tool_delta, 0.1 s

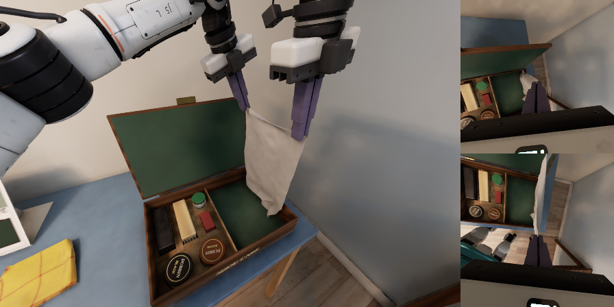R 147 150 290, 14 99 8, 88 -17 45, 2. L 44 152 476, 34 90 28, 81 -43 40, 2. Base. Head 5 35. Camera 527, 0 57 82, 100 0 0

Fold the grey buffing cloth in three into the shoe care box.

R500475506499499499502 L500473499506494499498 B500500500 E499500
